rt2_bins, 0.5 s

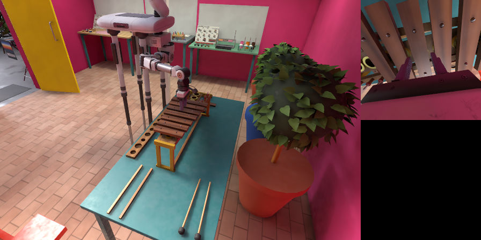R 584 -503 279, 2 -1 -100, 0 -100 1, 49. Base. Camera 946 -1520 933, -29 76 -58, 93 36 1

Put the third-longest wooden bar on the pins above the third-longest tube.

0 128 128 143 128 128 128 141 128 128 128
